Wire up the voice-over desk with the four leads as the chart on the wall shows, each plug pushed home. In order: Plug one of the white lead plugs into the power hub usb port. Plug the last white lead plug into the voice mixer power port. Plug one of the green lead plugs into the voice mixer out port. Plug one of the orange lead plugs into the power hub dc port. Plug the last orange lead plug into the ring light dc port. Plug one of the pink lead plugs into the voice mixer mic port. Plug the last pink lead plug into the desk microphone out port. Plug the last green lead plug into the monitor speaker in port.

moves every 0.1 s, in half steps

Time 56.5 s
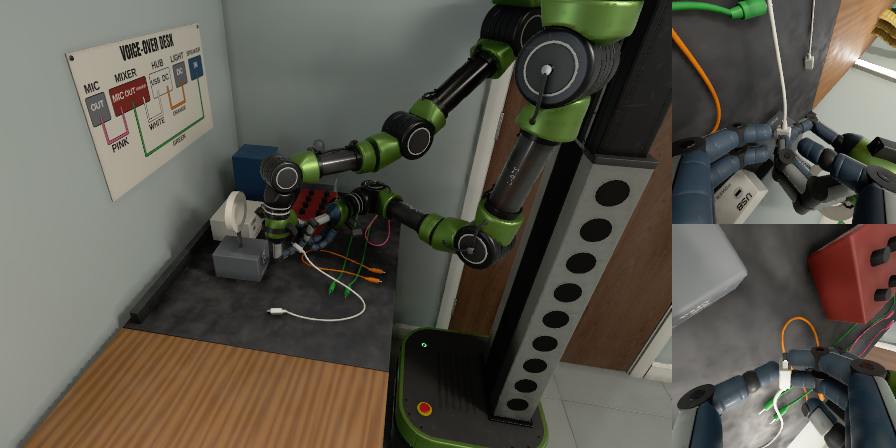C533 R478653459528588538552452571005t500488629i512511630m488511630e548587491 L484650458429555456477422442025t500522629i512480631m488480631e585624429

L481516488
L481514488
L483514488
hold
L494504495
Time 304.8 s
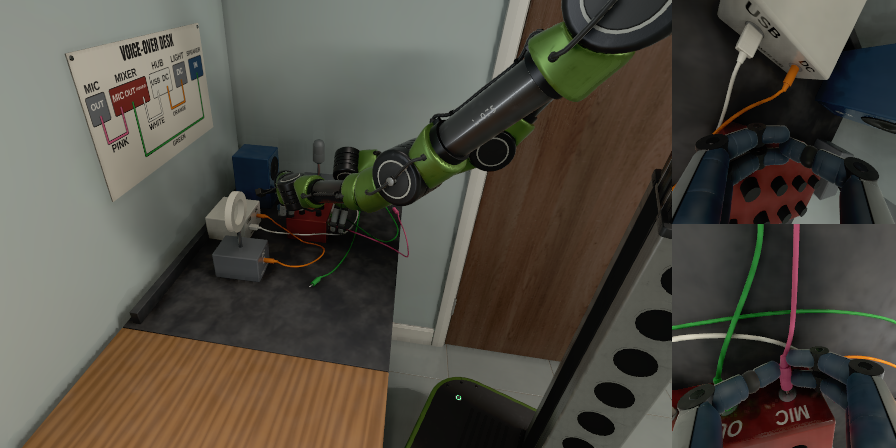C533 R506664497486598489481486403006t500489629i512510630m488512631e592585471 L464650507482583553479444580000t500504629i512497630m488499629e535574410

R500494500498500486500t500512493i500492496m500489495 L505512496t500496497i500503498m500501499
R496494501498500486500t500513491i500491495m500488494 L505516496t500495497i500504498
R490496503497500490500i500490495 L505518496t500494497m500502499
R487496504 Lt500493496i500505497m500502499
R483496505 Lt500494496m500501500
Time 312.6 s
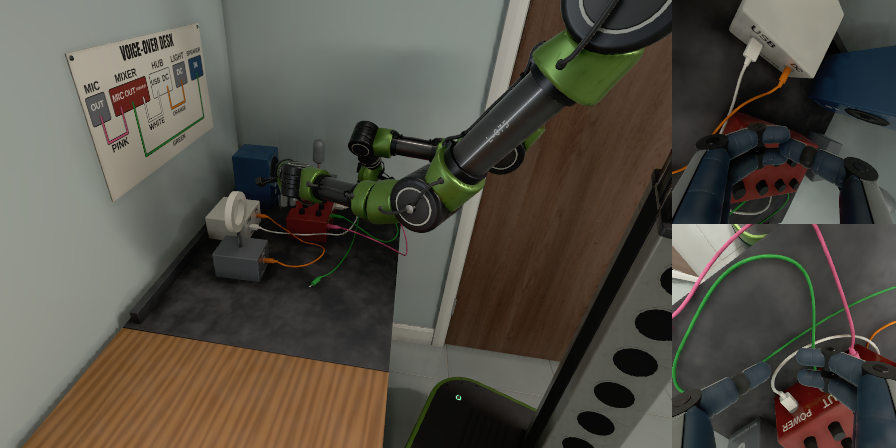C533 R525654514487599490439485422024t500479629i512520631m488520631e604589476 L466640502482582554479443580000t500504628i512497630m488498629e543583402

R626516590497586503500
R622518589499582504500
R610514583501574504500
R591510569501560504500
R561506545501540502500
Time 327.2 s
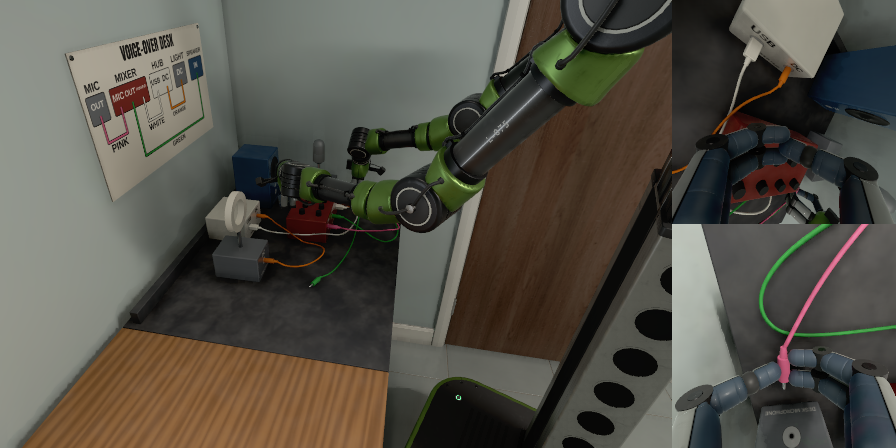C533 R522668556495600500483499402006t500489627i512513630m488511631e588576495 L466640502482582554479444580000t500504628i512497630m488498629e543583402

hold
Rt500505497i500495498
R502498499
hold
hold
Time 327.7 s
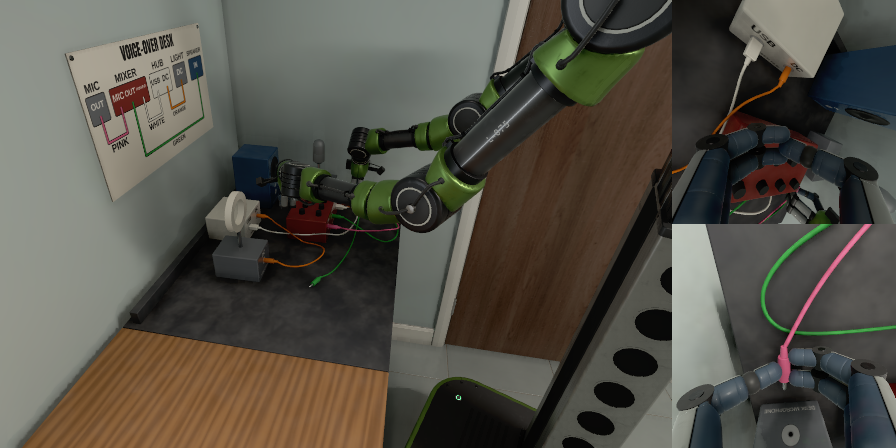C533 R522667556495600500484499401005t500489627i512513631m488511631e588576495 L466640502482582554479444580000t500504628i512497630m488498629e543583402

hold
hold
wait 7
R501498496 L501498496 B500499500
R502498493 L500498494 B501498500
R501498489 L502498491 B501497500
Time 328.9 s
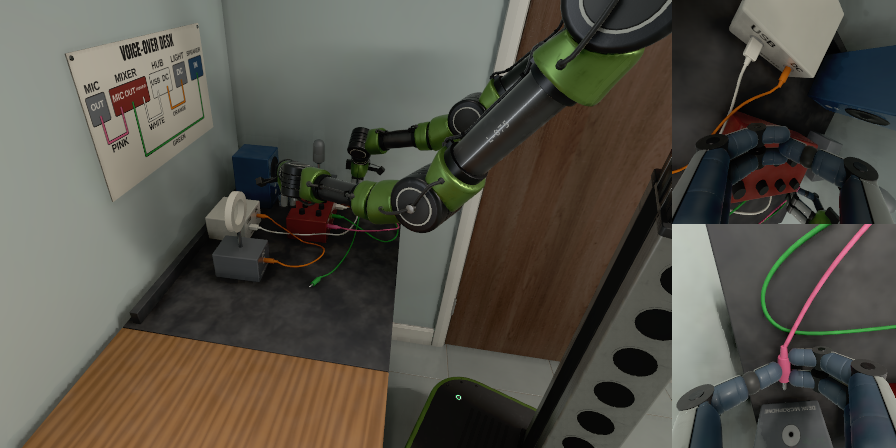C533 R522668556495600500484499401005t500490627i512513631m488511631e588576495 L466640502482582554479443580000t500504628i512497630m488498629e543583402

R500498487 L501498489 B502496500
R500498485 L500498485 B502495500
R499496484 L499496482 B503494500
R498498480 L498496480 B503493500
R497496476 L498496478 B503492500
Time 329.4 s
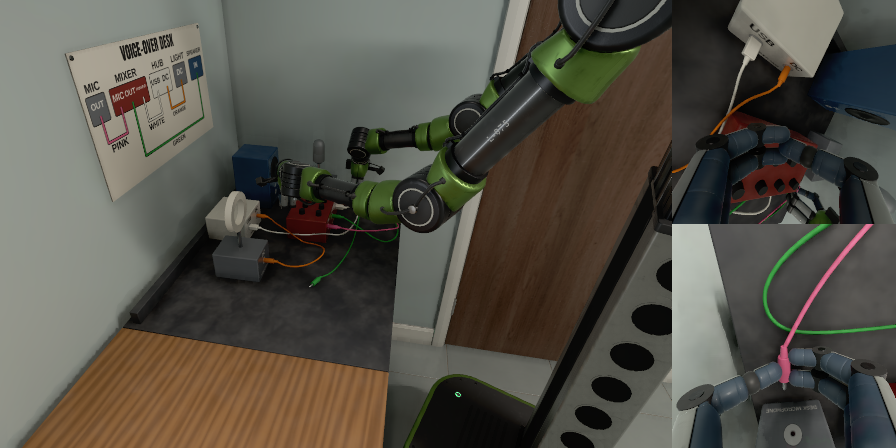C533 R522667557495600500484500401005t500490627i512513631m488511631e589577497 L466640503482582554479443580000t500504628i512497630m488498629e544584403

R498498473 L497498476 B503491500
R498496471 L498498471 B503490500
R497498470 L497498470 B504489500
R497498468 L497498468 B504489500
R496498466 L494498466 B505488500
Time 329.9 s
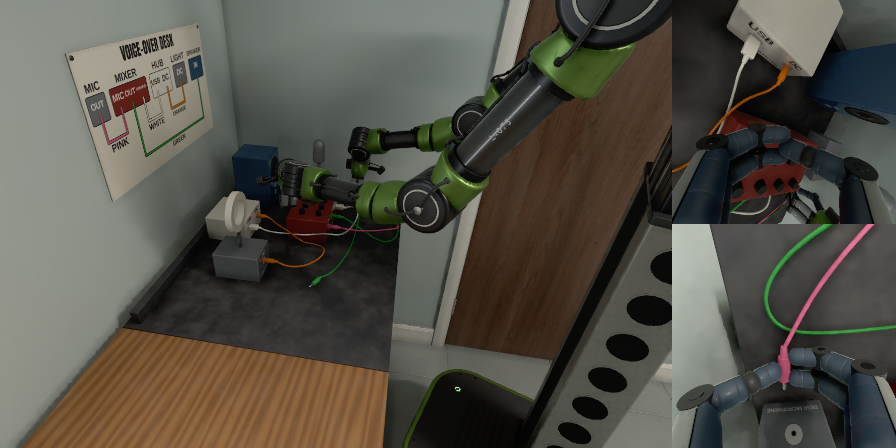C533 R522667557494600500484500401005t500490627i512513631m488511631e592579499 L467640503482582554479443580000t500504628i512497630m488498629e546585406

R496498464 L496498464 B505487500
R495498462 L497500461 B506486501
R496500459 L496498459 B505486501
R496498457 L494498458 B505486500
R496496457 L495498456 B506485500
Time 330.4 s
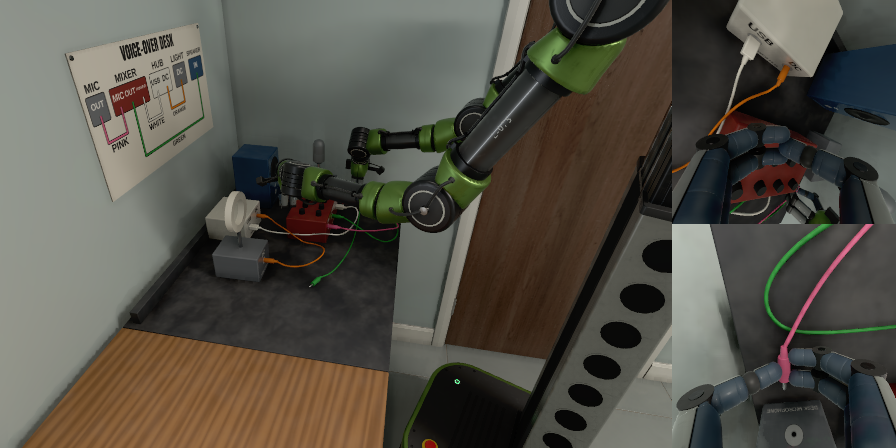C533 R522668557495600500484500401005t500490627i512513631m488511631e594581502 L466640503482582554479444580000t500504628i512497630m488498629e550587409

R495496456 L495498454 B506484500
R493498456 L493498456 B506484500
R493500456 L493498456 B506484500
R493498454 L495498454 B507484500
R494498452 L494498452 B507483500
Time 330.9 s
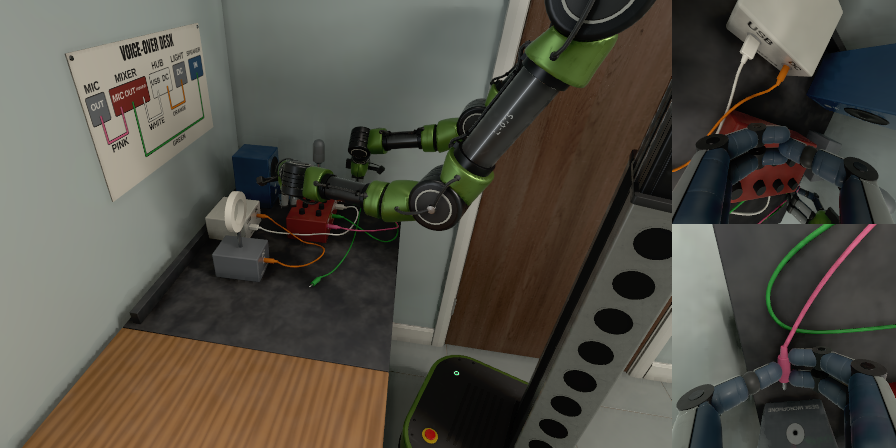C533 R522667557495600501484500401005t500490627i512513631m488511631e597583507 L466640503482582554479443580000t500504628i512497630m488498629e553589414

R494498452 L492498452 B506483500
R494498452 L494498452 B506483500
R494498452 L494498452 B506484500
R494498452 L494498452 B507484500
R494500452 L492500452 B506484500
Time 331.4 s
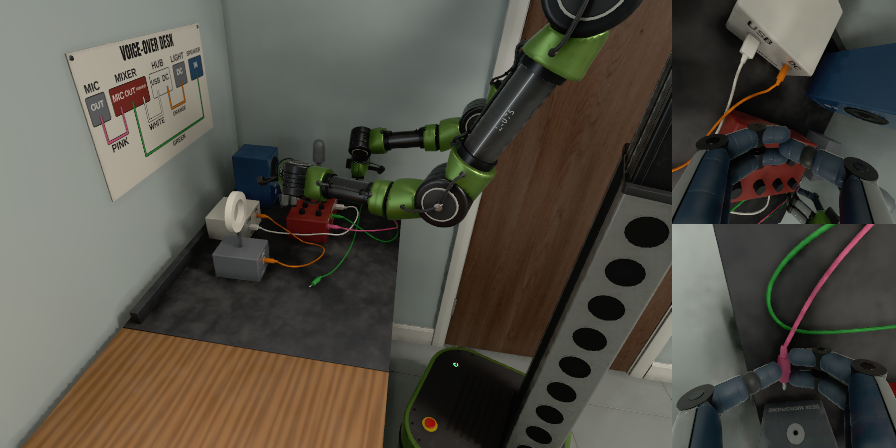C533 R522667557495600501484500401005t500490627i512513631m488511631e600584513 L467640503482582554478443580000t500504628i512497630m488498629e556590419

R492498452 L493498454 B506484500
R493498454 L495498454 B506484500
R495498456 L495498456 B507484500
R495500456 L495498456 B506485500
R496500457 L494498458 B506485501
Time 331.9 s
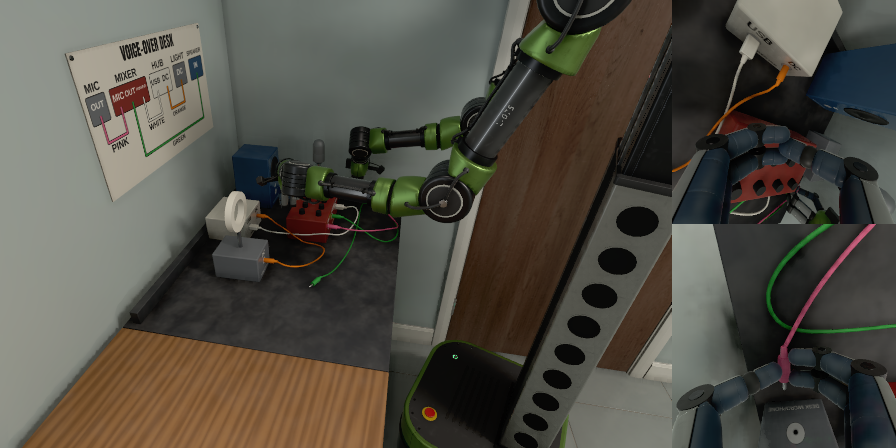C533 R521667557494600501484500401005t500490627i512513631m488511631e601585518 L466640503482582554479443580000t500504628i512497630m488498629e559591425

R496498457i500494497 L494498458 B505486501
R497498459 L495498460 B505486500
R495498462 L497498461 B505487500
R496498464 L498498463 B505488500
R494498466 L496500466 B504489500
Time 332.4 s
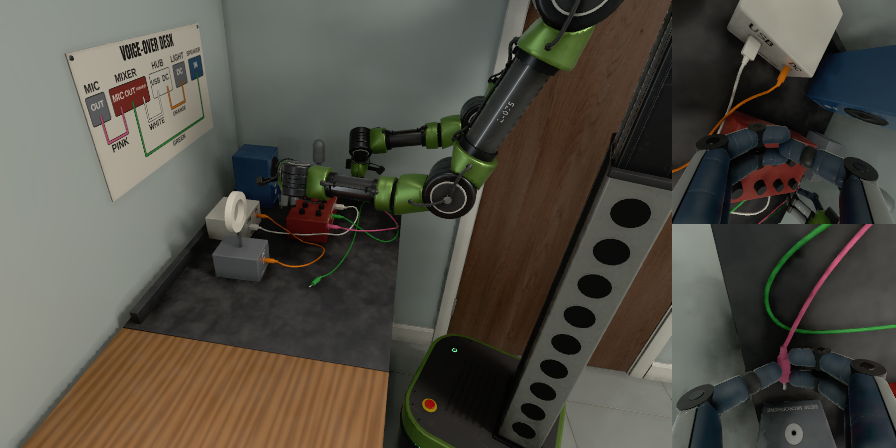C533 R521667557494600501484500401005t500490627i512512631m488511631e602585523 L466640503482582554478443580000t500504628i512497630m488498629e561592430

R495498468 L495498468 B504489500
R497498470 L495498470 B504490500
R499498473 L499498473 B504491500
R499498475 L497498476 B503492500
R498498478 L498498478 B503492500
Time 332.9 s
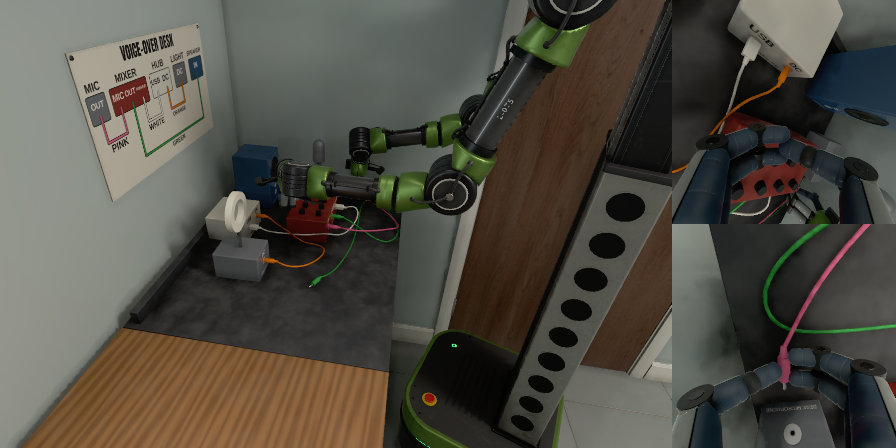C533 R521667557495600500484500401005t500490627i512512631m488511631e603585526 L466640503482582554478443580000t500504628i512497630m488498629e562592433

R498498480 L498498480 B502493500
R499498484 L499498484 B502495500
R501498487 L500498485 B502496500
R501498489 L501498487 B502497500
R500498492 B501497500
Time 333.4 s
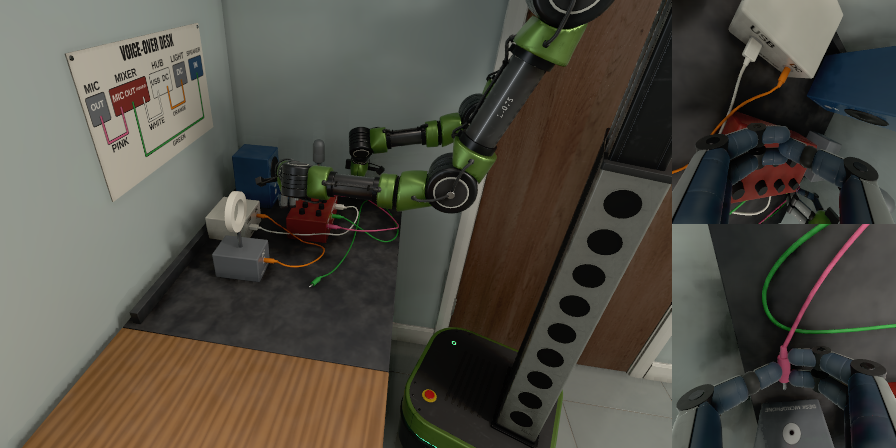C533 R521667556495600500484500401005t500490627i512512631m488511631e603585528 L466640502482582554478443580000t500504628i512497630m488498629e563592435

hold
L503498497
hold
hold
hold
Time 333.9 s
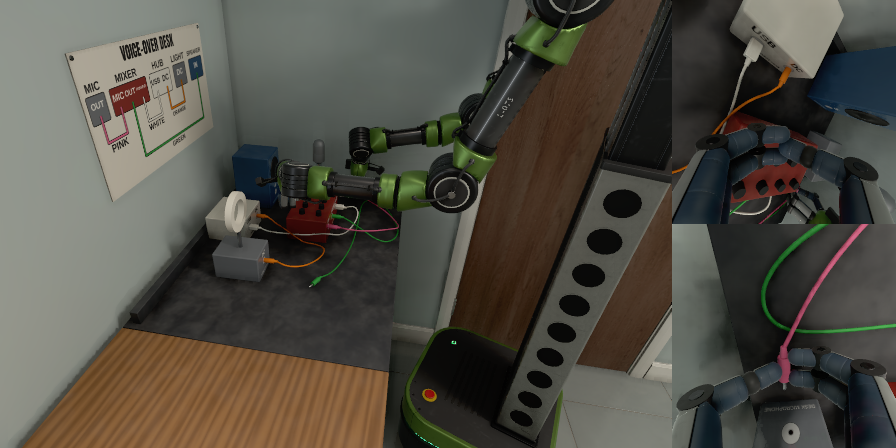C533 R521667556495600500484500401005t500490627i512512631m488511631e603585528 L466640502482582554478443580000t500504628i512497630m488498629e563592436

R502500499
hold
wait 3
R502496501 L502496499
Re502516501 Le498514501
Re506530500 Le500526500
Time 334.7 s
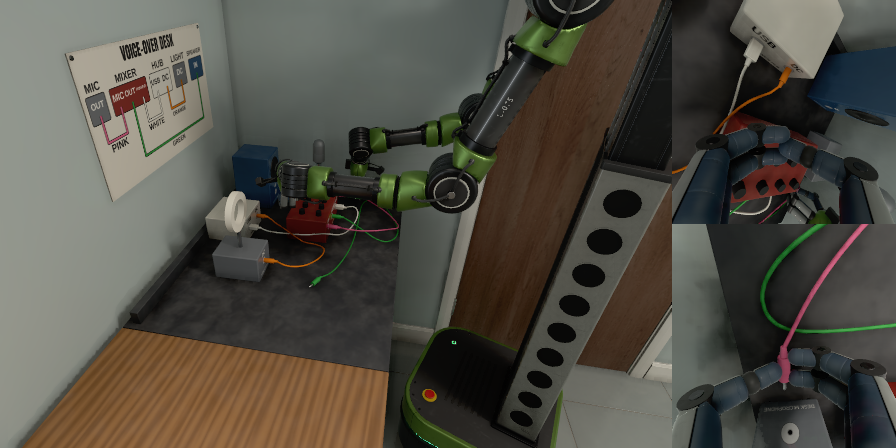C533 R521667556495600500484500401005t500490627i512512631m488511631e603585528 L466640502482582554478443580000t500504628i512497630m488498629e563592435

Re508542500 Le500538500
R502498499e508542500 L502498501e500538500
Re504536501 Le500532500
R502500499
hold
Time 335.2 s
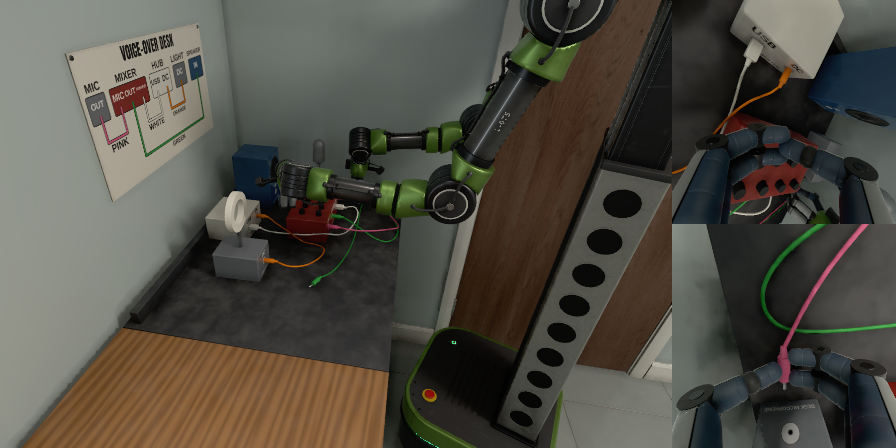C533 R521667556494600500484500401005t500490627i512512631m488511631e605593528 L466640502482582554478443580000t500504628i512497630m488498629e564599435

hold
hold
hold
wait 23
Ri500494496m500496499
hold
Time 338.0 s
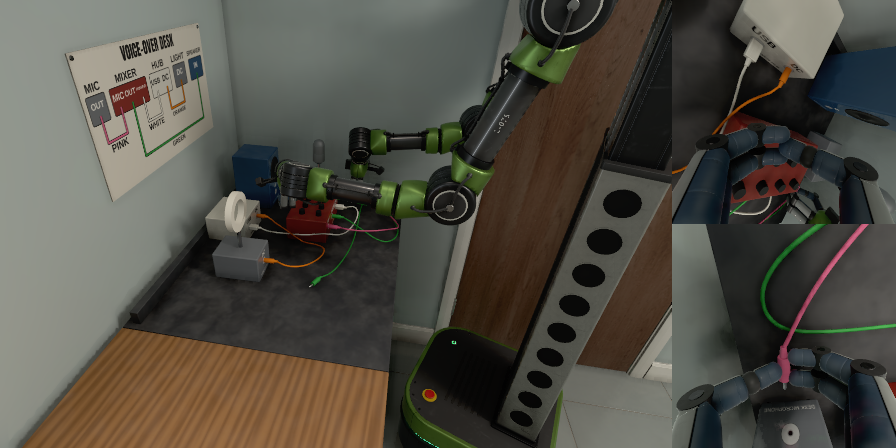C533 R521667556495600500484500401005t500490627i512512631m488511631e605593528 L466640502482582554478443580000t500504628i512497630m488498629e564599435

hold
hold
hold
hold
hold
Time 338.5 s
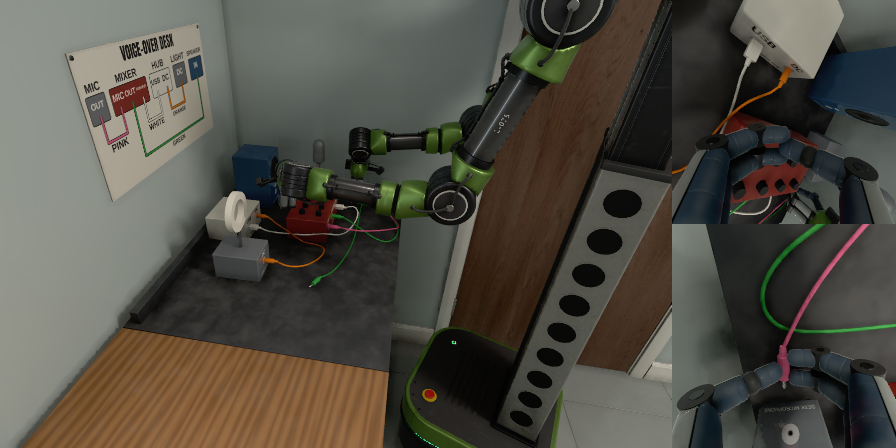C533 R521667556495600500484500401000t500492626i512509629m488509631e605593528 L466640502482582554478443580000t500504628i512497630m488498629e564599435

hold
Rt500501501i500498500m500496497
Rt500498505i500500503m500497500
R490490503499496496500t500500505i500498503m500497501 L503496518505498496500
R466474506499488490500t500501503i500497502 L504492549514498492500
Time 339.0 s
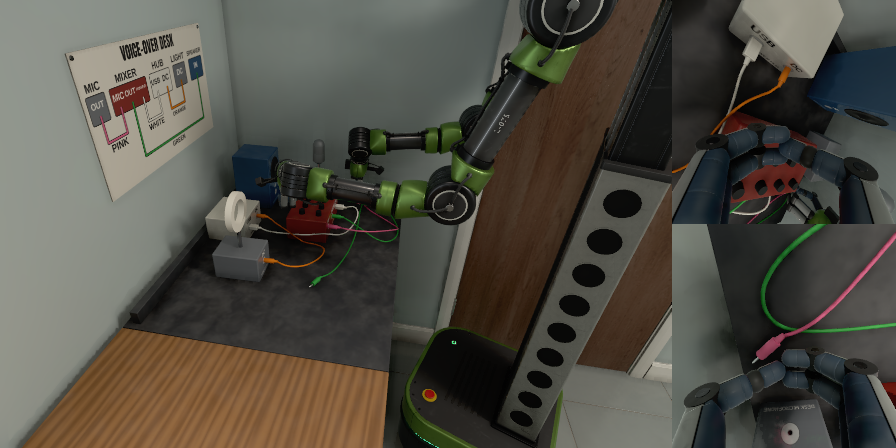C533 R521667556496600500485499401000t500493629i512506630m488505630e605593528 L466640503482582554478443579000t500504628i512497630m488498629e564599435

R455466509499484488500t500501500i500499500m500499500 L505490590526494482500
R462472507t500504497i500497498m500496498 L505490626536490473500
Rt500506496i500496497m500495497 L509494652541484467500
L512496663541480463500
L517498666539476464500
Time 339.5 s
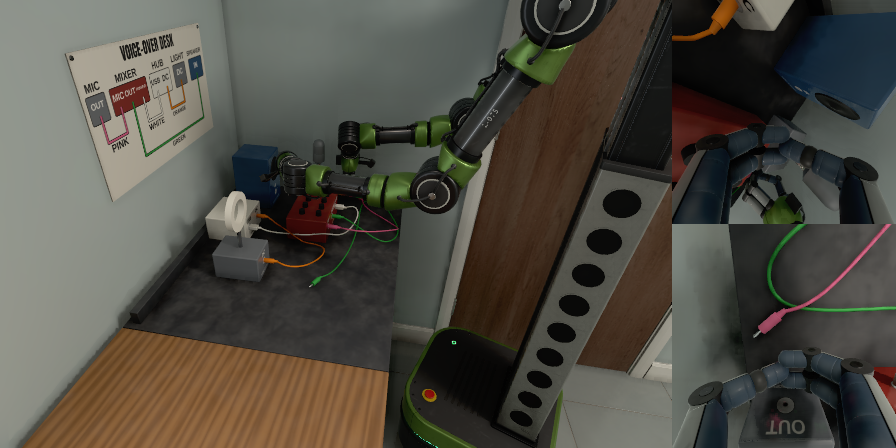C533 R515663557501600499491499400000t500496628i512504629m488503630e597588529 L468639529492570571460432562000t500504628i512497630m488498629e558597442

L517498666537472462500
Ri500497499 L516500656530472466500
L515500637521476471500
L514500604513482480500
Rt500503498 L510498564
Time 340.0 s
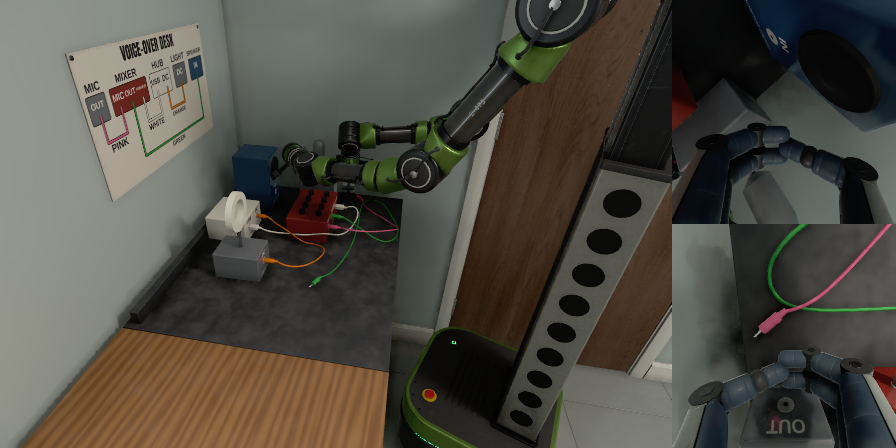C533 R515663557500600499491499400000t500496628i512504630m488503630e597588529 L470638556493559581438434543000t500504628i512497630m488498629e553591455

hold
L505498509
hold
hold
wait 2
R502498501
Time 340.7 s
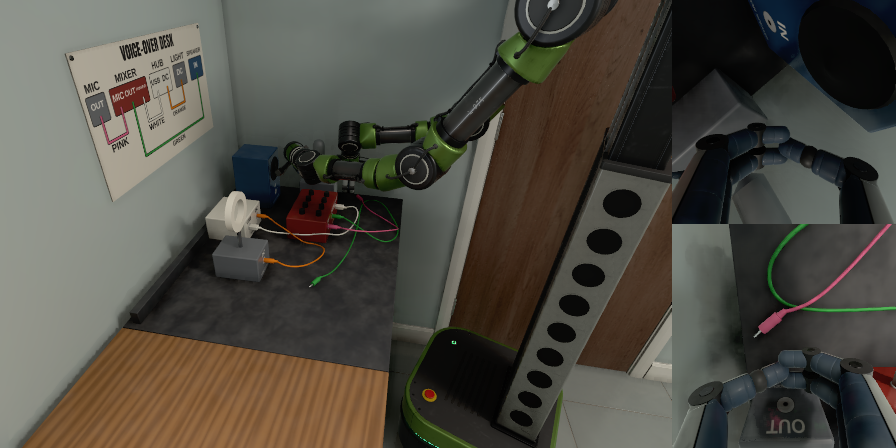C533 R515663557500600499491499400000t500496628i512503630m488503630e597588529 L471639559493558581437435541000t500504628i512497630m488498629e552590457

L502496501
R502498501
R502500501
hold
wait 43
R513498501499526502500
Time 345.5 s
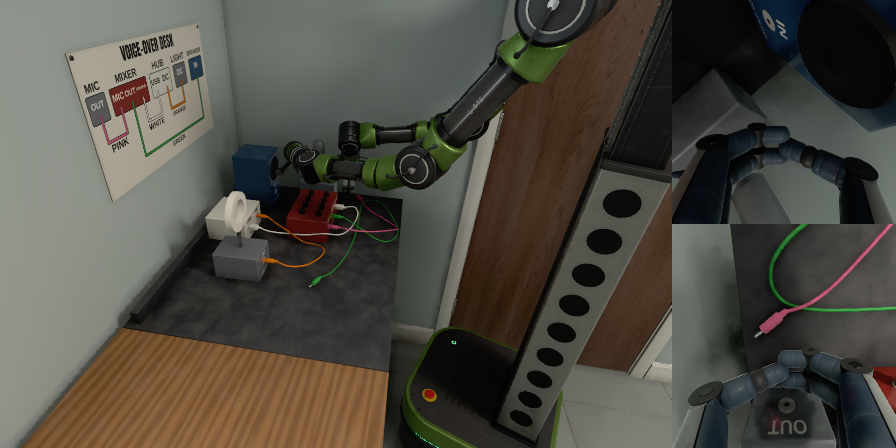C533 R515663558500600499491499400000t500496628i512503630m488503630e597588529 L471639559493558581437435541000t500504628i512497630m488498629e552590457

R523500500497554505500t500501499i500499499m500499499
R534500501495578506500t500494501i500506501m500506501
R535500500495588506500t500495502i500505501
R538500502495590506500t500488502i500512501m500513501
R537500500495590506500t500496501i500504500m500505500
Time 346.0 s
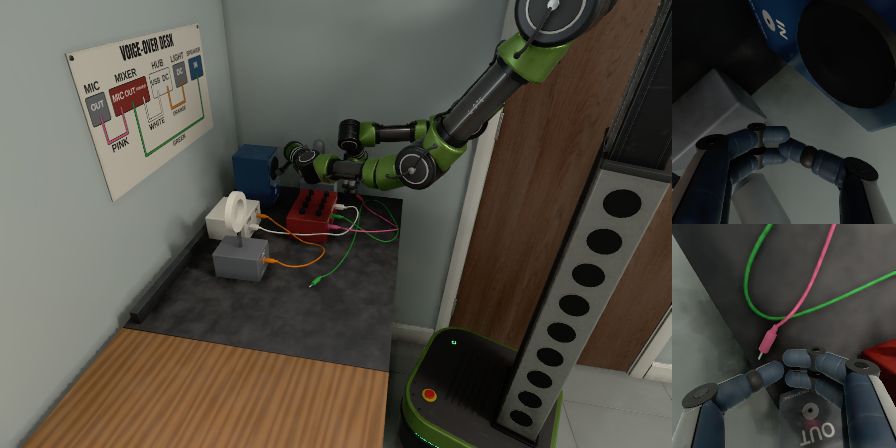C533 R520664558496600498449496414002t500490629i512509630m488509631e597588530 L471639559493558581437435541000t500504628i512497630m488498629e552590457

R538500502495592506500t500490500i500511500m500510500
R536500502495588506500t500493500m500507500
R527500500497564505500
Rt500497500
R510500499
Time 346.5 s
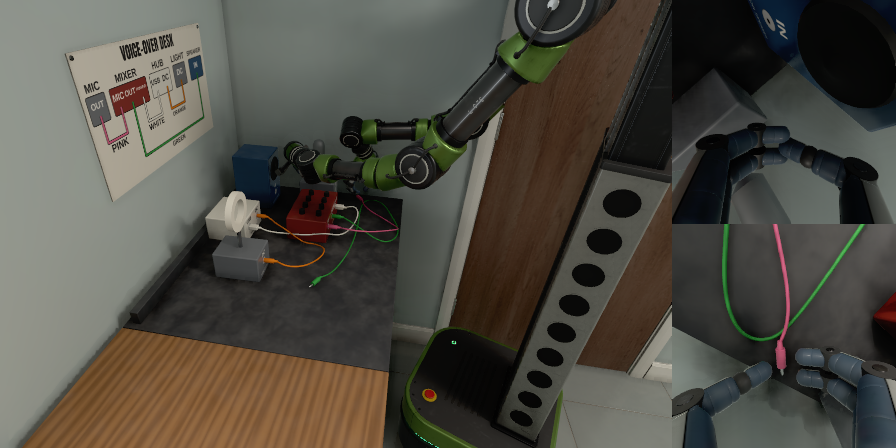C533 R526664558491600499414491450023t500479630i512520630m488519631e599589532 L471639559493558581437435541000t500504628i512497630m488498629e552590457

hold
hold
hold
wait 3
R500514500t500501500i500499500m500499500
R500530500t500504498i500498499m500497499
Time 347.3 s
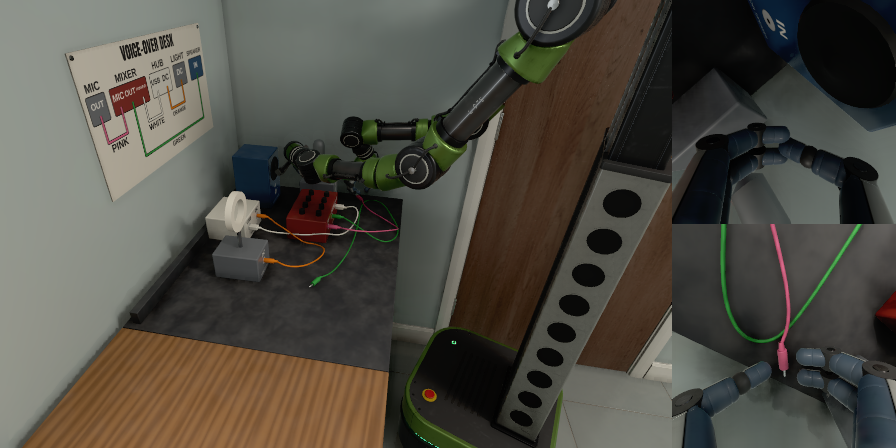C533 R526665558491600499413491452023t500479630i512520630m488519631e599589532 L471638559493558581437435541000t500504628i512497630m488498629e552590457

R500538500t500501500i500499500m500499500
R502536501t500503498i500498499m500498499
R502530501t500500501i500500501
R502526499t500502499i500498499m500498499
R502518499t500504498i500497499m500497499
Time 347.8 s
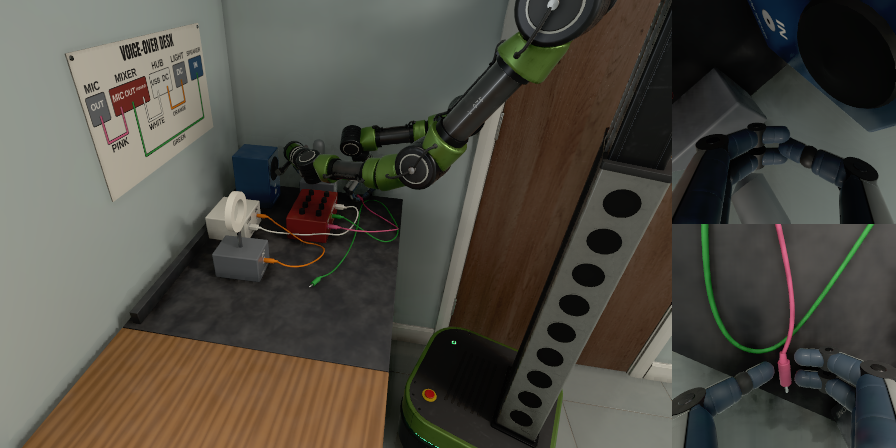C533 R526672558491600499413491452017t500483628i512518630m488517630e596587533 L471638559493558581437435541000t500504628i512497630m488498629e552590457

Rt500500501i500499501m500500501
Rt500498502i500500501
Rt500500503i500497501m500497501
Rt500502502i500495500m500495500
Ri500495500m500495500
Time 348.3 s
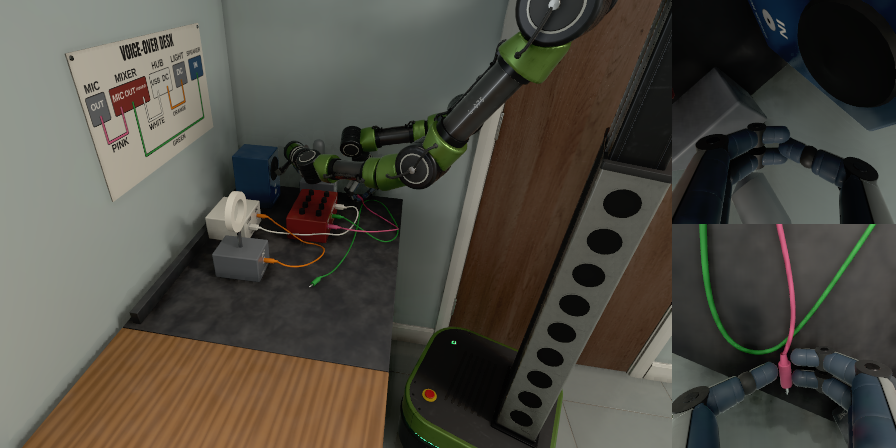C533 R526672558491600499413492452010t500486627i512514631m488513631e595586533 L471638559493558581437435541000t500504628i512497630m488498629e552590457

Rt500502502i500495500m500495500
Rt500498502i500495500m500499500
Ri500495500m500501500
Rt500498501i500499499m500499499
Rt500501501i500499499m500497499
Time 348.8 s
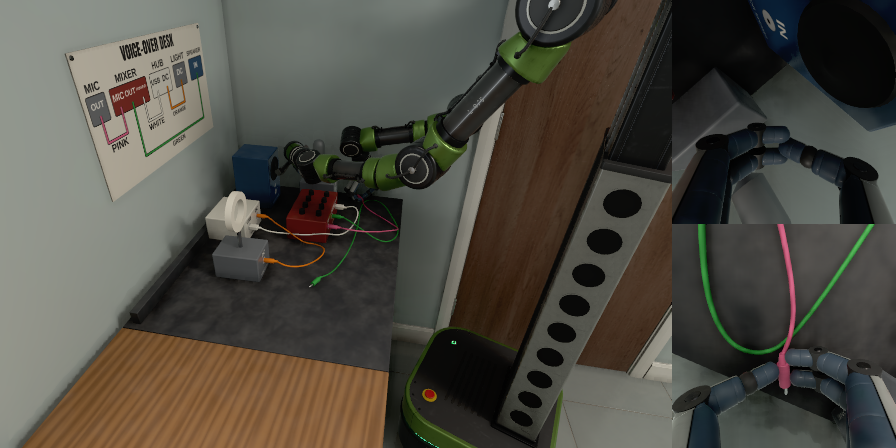C533 R526672558491600499413491452007t500487627i512510631m488512631e595586533 L471638559493558581437435541000t500504628i512497630m488498629e552590457

Rt500503499i500498498m500495498
Ri500497498
hold
hold
hold
R504496499
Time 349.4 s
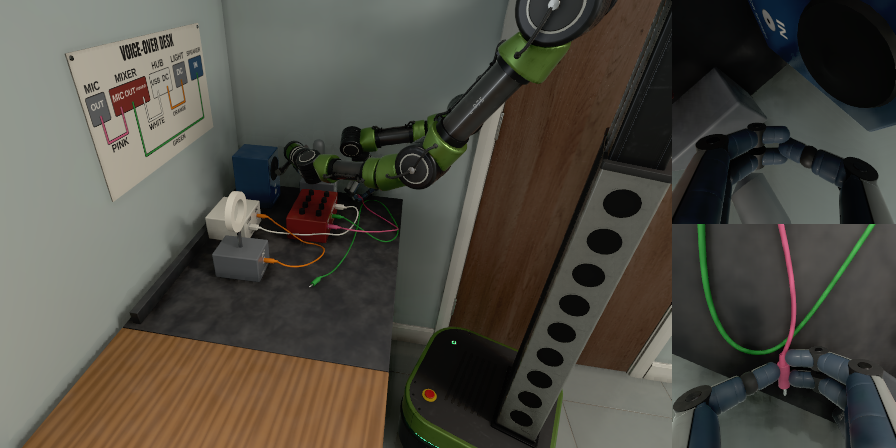C533 R526672558491600499413491452005t500488627i512510630m488511630e595586533 L471638559493558581437435541000t500504628i512497630m488498629e552590457

R504490499
R504482499
R502476499
R502474499
R502474499
